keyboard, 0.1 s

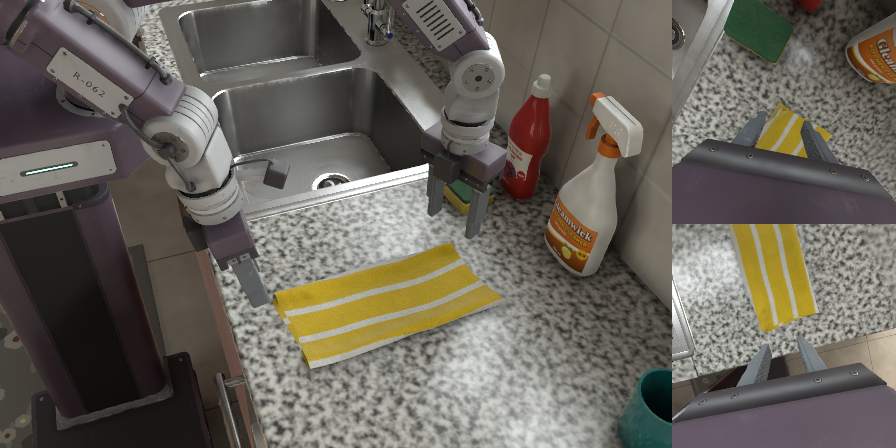R -100 650 555, 21 98 4, 32 -3 -95, 45. L 188 674 708, 4 100 -1, 70 -3 -71, 60. Camera 753, 1 70 72, 100 -1 0

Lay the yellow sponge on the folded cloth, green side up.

R> a17 r9 s13 e1 j1 L> d1 r7 w5 q4 z3
